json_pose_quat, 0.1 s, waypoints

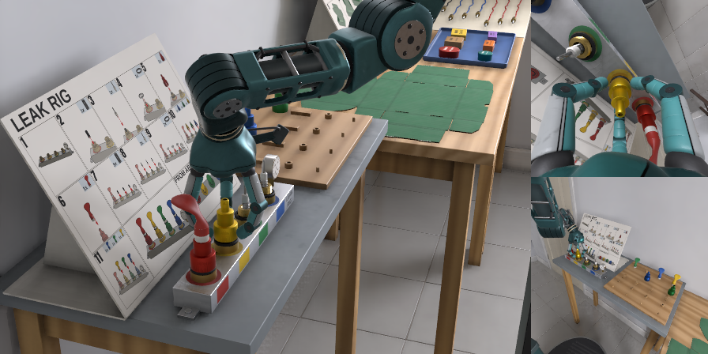R 439 191 57, 0 0 -100, -12 99 0, 39, tips 0 -28 152, 24 14 152, -24 14 152. Base. Camera 262 1167 605, 11 -90 -43, -99 -12 0
{"arm": {"position": [0.439, 0.191, 0.057], "rotation": [0.002, 0.059, -0.998, -0.002], "gripper": 0.039, "thumb": [0.000, -0.028, 0.152], "index": [0.024, 0.014, 0.152], "middle": [-0.024, 0.014, 0.152]}, "base": [0.000, 0.000, 0.000]}

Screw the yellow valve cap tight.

{"arm": {"rotation": [0.001, 0.152, -0.988, -0.001], "gripper": 0.040, "index": [0.023, 0.013, 0.152]}, "base": [0.001, 0.000, 0.000]}
